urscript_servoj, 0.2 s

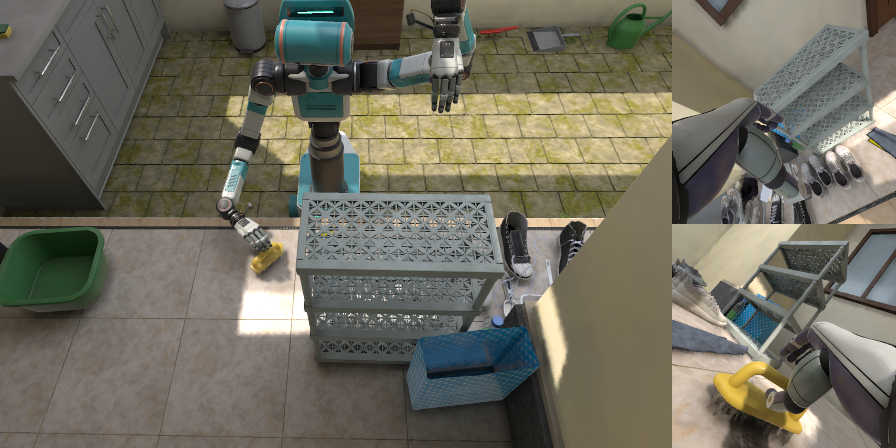R joints 8 21 7 85 111 -55 -96, 529 -218 91, 52 53 -67, 47 48 74, 54, tips 15 13 122, 21 81 123, 4 82 123, -12 82 120, -28 83 106. L joints 150 49 -72 72 88 -115 24, 502 331 799, 0 0 -100, -100 0 0, 93, tips 15 10 122, 21 -103 119, 4 -105 123, -13 -106 119, -28 -102 98. Torso joints 182. Camera 1451 116 1580, -57 -3 -82, -2 100 -3
servoj([0.1339, 0.3661, 0.1307, 1.4833, 1.9438, -0.9524, -1.6833]) # right
rq_move(108) # right
set_thumb([0.015, 0.013, 0.122]) # right
set_index([0.021, 0.081, 0.123]) # right
set_middle([0.004, 0.082, 0.123]) # right
set_ring([-0.012, 0.082, 0.120]) # right
set_little([-0.028, 0.083, 0.106]) # right
servoj([2.6137, 0.8521, -1.2596, 1.2625, 1.5387, -2.0102, 0.4190]) # left
rq_move(0) # left
set_thumb([0.015, 0.010, 0.122]) # left
set_index([0.021, -0.103, 0.119]) # left
set_middle([0.004, -0.105, 0.123]) # left
set_ring([-0.013, -0.106, 0.119]) # left
set_little([-0.028, -0.102, 0.098]) # left
set_torso([0.182])

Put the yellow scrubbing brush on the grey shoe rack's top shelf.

servoj([0.1392, 0.3664, 0.1297, 1.4738, 1.9461, -0.9591, -1.6882]) # right
rq_move(107) # right
set_middle([0.004, 0.081, 0.123]) # right
set_little([-0.028, 0.084, 0.106]) # right
